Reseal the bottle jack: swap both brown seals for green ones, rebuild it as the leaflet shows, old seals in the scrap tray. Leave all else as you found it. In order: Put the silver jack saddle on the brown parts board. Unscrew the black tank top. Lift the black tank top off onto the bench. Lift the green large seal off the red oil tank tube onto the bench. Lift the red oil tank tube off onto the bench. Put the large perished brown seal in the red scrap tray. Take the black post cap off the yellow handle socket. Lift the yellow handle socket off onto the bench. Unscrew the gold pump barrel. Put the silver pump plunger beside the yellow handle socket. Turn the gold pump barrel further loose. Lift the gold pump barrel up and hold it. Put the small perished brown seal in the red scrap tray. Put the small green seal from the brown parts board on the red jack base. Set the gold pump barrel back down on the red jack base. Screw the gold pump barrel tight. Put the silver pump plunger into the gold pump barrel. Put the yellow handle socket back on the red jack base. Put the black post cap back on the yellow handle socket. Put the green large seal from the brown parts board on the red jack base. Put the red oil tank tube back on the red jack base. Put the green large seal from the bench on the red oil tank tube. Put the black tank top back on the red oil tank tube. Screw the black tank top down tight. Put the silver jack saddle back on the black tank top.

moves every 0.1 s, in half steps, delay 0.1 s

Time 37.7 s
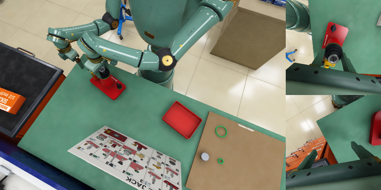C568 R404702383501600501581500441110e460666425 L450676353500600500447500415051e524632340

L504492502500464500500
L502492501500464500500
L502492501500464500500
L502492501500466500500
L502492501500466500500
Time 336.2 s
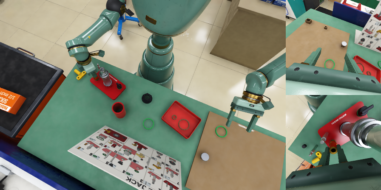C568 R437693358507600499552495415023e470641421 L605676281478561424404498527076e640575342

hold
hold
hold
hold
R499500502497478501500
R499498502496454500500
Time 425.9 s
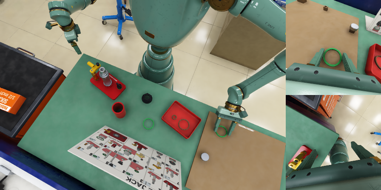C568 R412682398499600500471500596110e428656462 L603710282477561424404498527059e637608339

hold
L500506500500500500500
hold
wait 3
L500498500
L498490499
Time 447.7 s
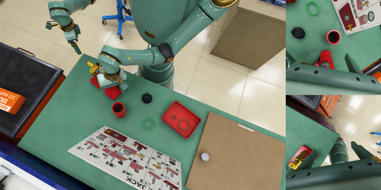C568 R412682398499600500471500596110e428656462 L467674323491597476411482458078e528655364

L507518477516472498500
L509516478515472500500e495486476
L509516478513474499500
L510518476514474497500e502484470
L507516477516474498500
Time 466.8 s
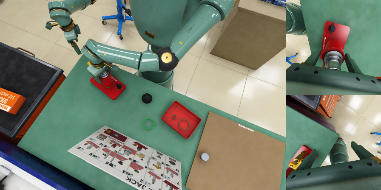C568 R412682398499600500471500596110e428656462 L450686353500600500438499422075e524628338

L513476490
L525480482
L538490471
L543494464
L543496464
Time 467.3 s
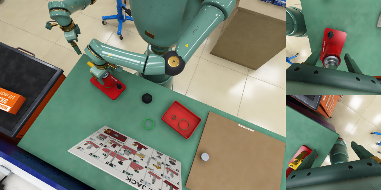C568 R412682398499600500471500596110e428656462 L457681348499600500438499422075e529627332

L541496463
L540498461
L545504456
L548512453
L551516450
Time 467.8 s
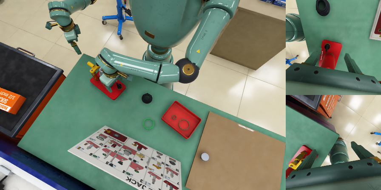C568 R412682398499600500471500596110e428656462 L468682337499600500438499422075e541627324

L552516448
L552514448
L550514447
L550516447
L550516447
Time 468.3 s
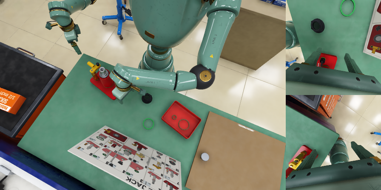C568 R412682398499600500471500596110e428656462 L481686323499600500438499422075e555629319

L550514447
L549518449
L546526452
L545534456
L544538458
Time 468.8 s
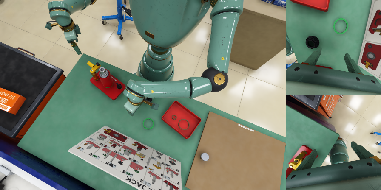C568 R412682398499600500471500596110e428656462 L493691310499600500438500422075e567630317

L545538456
L543538455
L542536457
L534532465
L526522474
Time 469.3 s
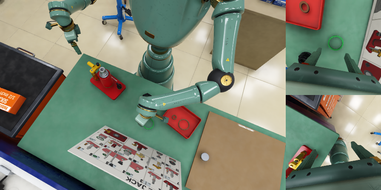C568 R412682398499600500471500596110e428656462 L504701298500600500438500422075e574634318

L514512486
hold
hold
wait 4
L497500501
hold
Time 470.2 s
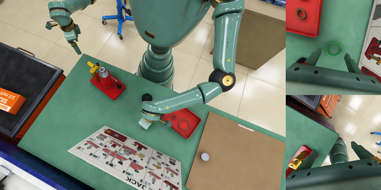C568 R412682398499600500471499596110e428656462 L507704296500600500438500422075e576634318

hold
hold
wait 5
L502504501500500500495
L502510501
L500516500
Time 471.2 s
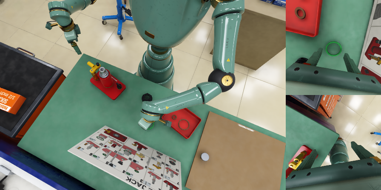C568 R412682398499600500471499596110e428656462 L507705296500600500438500422070e576635318

L500522500
L500526500
L501526498
L501520498
L502514501
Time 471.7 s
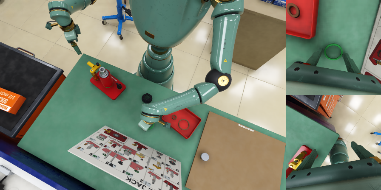C568 R412682398499600500471499596110e428656462 L507711295500600500438500422070e574637320

L502508501
hold
hold
hold
L502504501500500500493
hold
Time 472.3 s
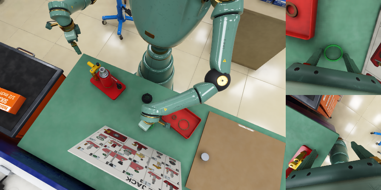C568 R412682398499600500471500596110e428656462 L507712295500600500438499422070e574638320

L502504501500500500493
hold
L502504501500500500493
hold
hold
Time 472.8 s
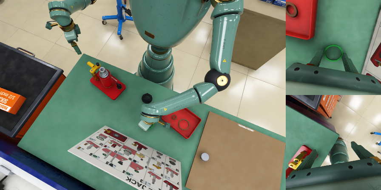C568 R412682398499600500471500596110e428656462 L507712295500600500438499422059e574638320

L502504501500500500504
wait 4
L499496502
L499488502
L499478502
L498470504
L498466506
L498466506
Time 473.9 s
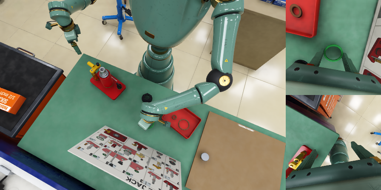C568 R412682398499600500471499596110e428656462 L506707296500600499438499422059e575636319

L498474504
L499480502
hold
hold
hold
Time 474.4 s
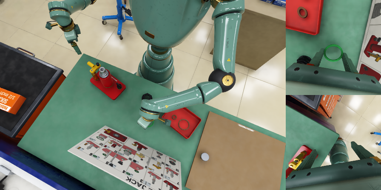C568 R412682398499600500471499596110e428656462 L506702296500600500438499422059e576634318

L492490508
L485478515
L477464523
L473456528
L468452530
L466452534
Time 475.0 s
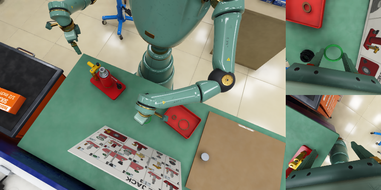C568 R412682398499600500471499596110e428656462 L502695301500600499438499422059e574632317

L466452534
L468452534
L471452533
L470452535
L464460539
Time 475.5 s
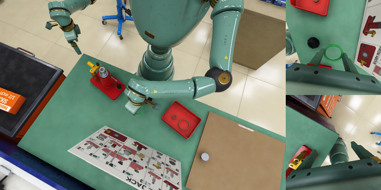C568 R412682398499600500471499596110e428656462 L493683309500600499438499422059e568627315

L457468545
L452472547
L449474548
L451476549e450492511
L453476550
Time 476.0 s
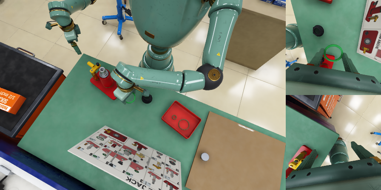C568 R412682398499600500471499596110e428656462 L482675321500600500438500422059e557622315

L455478551
L453478550
L451476551
L451474551
L451474549
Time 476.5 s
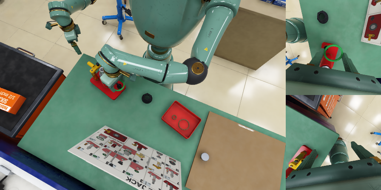C568 R412682398498600500471499596110e428656462 L469669334500600500438500422059e543618319

L452476547
L455484544
L461492542
L463500541
L464502539
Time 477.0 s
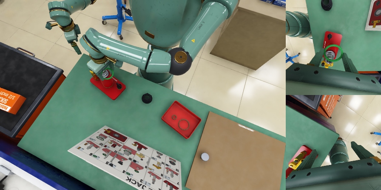C568 R412682398499600500471499596110e428656462 L457664346500600500438500422059e530614326

L469502533
L477502525
L488506512
L498510504
L502516501e503520503
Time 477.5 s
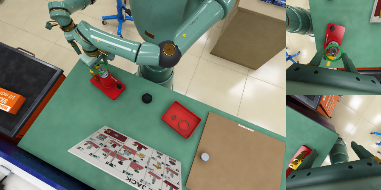C568 R412682398499600500471499596110e428656462 L450665353500600499438500422059e523614333

L502522501
L502526501
L502526501
L502528501
L499528502
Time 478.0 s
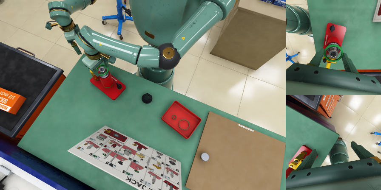C568 R412682398499600500471500596110e427656462 L450671353500600500438500422059e523619334

L499524502
L501516503
L501508503
hold
hold
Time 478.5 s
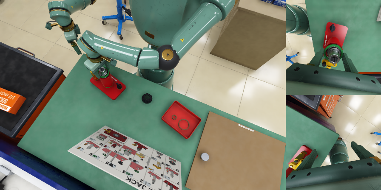C568 R412682398499600500471500596110e427656462 L450676353500600500438500422059e523622335

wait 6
L501500498
L501502498
L502502496
L503504497
L503504497
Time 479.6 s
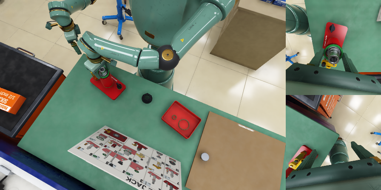C568 R412682398499600500471500596110e427656462 L450677353500600500438500422059e524622335

L503506499
hold
L500504500
L500504500
L501504498
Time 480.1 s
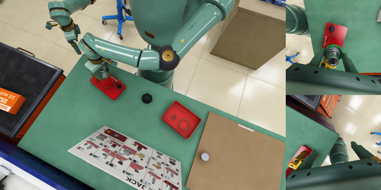C568 R412682398499600500471500596110e427656462 L450678353500600500438500422059e524623335

L501504498
hold
hold
hold
L502504501
L502506501
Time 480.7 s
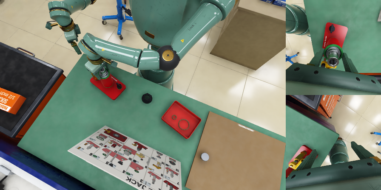C568 R412682398499600500471500596110e427656462 L450678353500600500438500422059e524623335

L502508501
L500506500
L500508500
hold
L500508500
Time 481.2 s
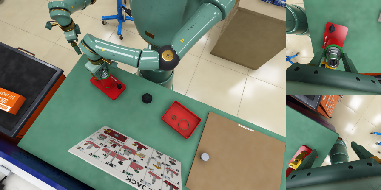C568 R412681398498600500471500596110e427656462 L451679353500600500438500422059e524624335

hold
hold
L500506500500500500514
L500504500500500500511
hold
hold
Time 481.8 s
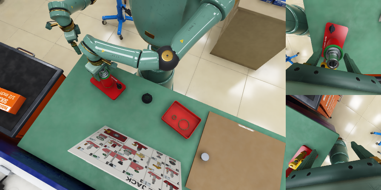C568 R412682398499600500471499596110e427657462 L450680353500600500438500422070e524624335

hold
hold
L502494501
L503488499
L506480496
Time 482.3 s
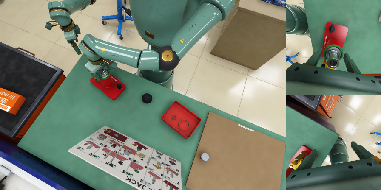C568 R412682398499600500471499596110e427656462 L451679353500600500438500422070e524624335

L509478493
L526484480
L541496469
L551502465
L553504466500498500500
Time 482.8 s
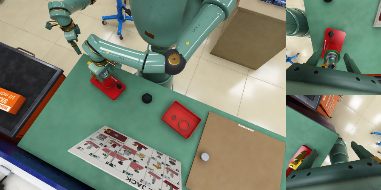C568 R412682398499600500471500596110e427656462 L457676348500600500438500422070e529622330

L555512473
L559520479
L559524483501498498500
L559526483501496498500
L559526483
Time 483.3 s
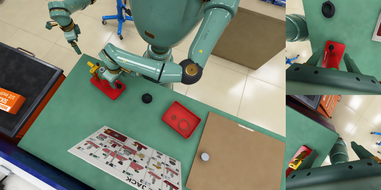C568 R412682398499600500471500596110e427656462 L471680342500600500439500421070e543625322

L561526484500496500500
L560524486
L561526484
L559524483501498498500
L558524481501496498500e558516496
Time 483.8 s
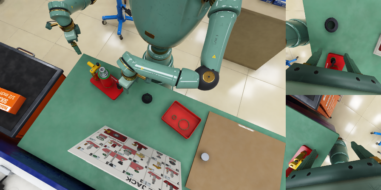C568 R412682398499600500471500596110e427656462 L487687337499600500441499419070e558629318

L554530484
L552540485
L550546484
L546544483
L536536487
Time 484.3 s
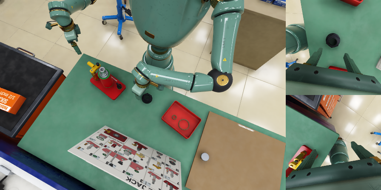C568 R412682398499600500471500596110e428656462 L501697332500600500442500418070e573634318

L525524491
L515512495
hold
hold
hold
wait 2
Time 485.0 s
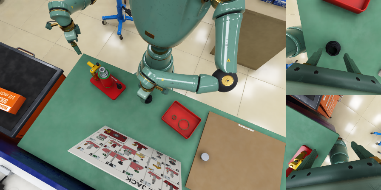C568 R412682398499600500471499596110e428656462 L505701331500600500442500418070e579636319

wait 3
L499504502
L499512502
L501520503500502500500
L503524503
L501526503
L501526503
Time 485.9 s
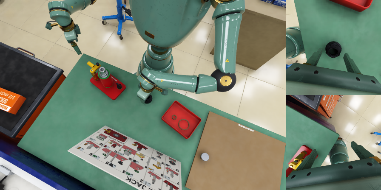C568 R412682398499600500471499596110e428656462 L505705331500600500442500419070e578637320

L502522501499502502500
L502514501
L502508501
hold
hold
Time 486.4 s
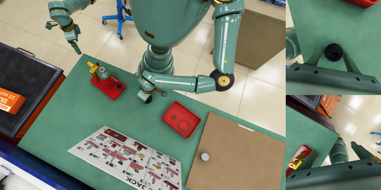C568 R412682398499600500471499596110e428656462 L505710331500600500441499419070e579640321

L500498500
L500498500500500500491
hold
L500500500500500500491
hold
L502500501500500500491
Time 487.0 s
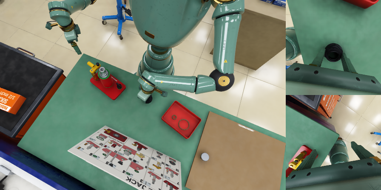C568 R412682398499600500471499596110e428656462 L505710331500600500441500419051e579640321

hold
hold
hold
L499492502500494500500
L497484501500486500500
L493474501500476500500
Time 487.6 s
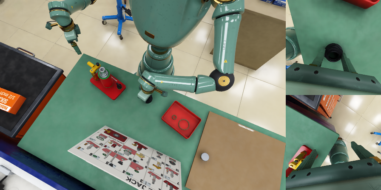C568 R412682398499600500471499596110e428656462 L505710331500600500442500418051e579640321

L490468502500470500500
L490464502500468500500
L491464501500468500500
L493464501501468498500
L492464503500468500500
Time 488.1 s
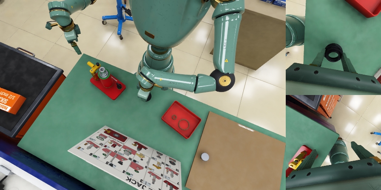C568 R412682398499600500471499596110e428656462 L503702331500600500465500406051e577637319

L491466505500466500500
L491466505500466500500
L488468508500466500500
L483470510500466500500
L478470510500464500500
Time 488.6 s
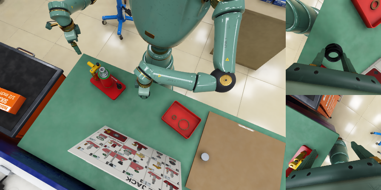C568 R412682398499600500471499596110e428656462 L500693331500600500495500400051e575632317

L476468510500462500500
L477468508500462500500
L479470509500464500500
L479470509500464500500
L478470510500464500500
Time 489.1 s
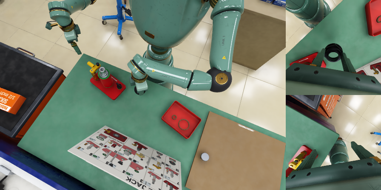C568 R412682398499600500471499596110e428656462 L494686332500600499528499404051e568628315

L479470509500464500500
L481468509500464500500e477484497
L481468509502464501500
L480470511502462501500
L479468509500462500500
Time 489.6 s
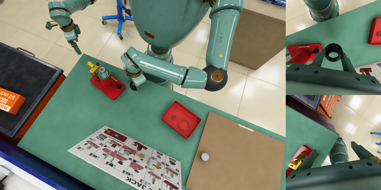C568 R412682398499600500471499596110e427657462 L489678333500600500558500419051e562623314

L479468509500464500500
L477468508500464500500
L479470509500464500500
L479470509500462500500
L480470511500462500500
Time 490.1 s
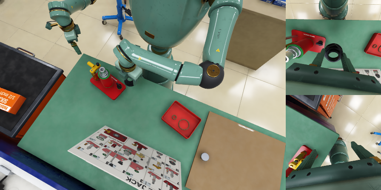C568 R412682398499600500471499596110e427656462 L484671335500600500582500443051e555615314

L475476513500464500500
L470484514500464500500
L466488514500462500500
L466488514499462502500e467490512
L466488514499464502500
